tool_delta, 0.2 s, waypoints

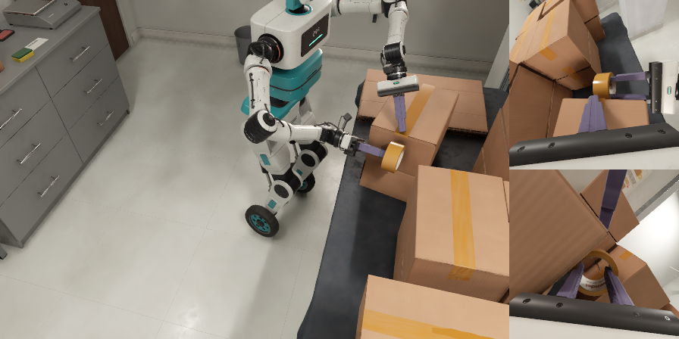R 413 1031 1044, 85 0 -53, -41 -64 -65, 49. L 449 951 1097, 8 72 -69, -90 35 26, 0. Base. Camera 1248, -4 71 70, 100 6 0

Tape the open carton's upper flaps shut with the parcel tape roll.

R492487500501500482531 L494505507499498500501 B500500500
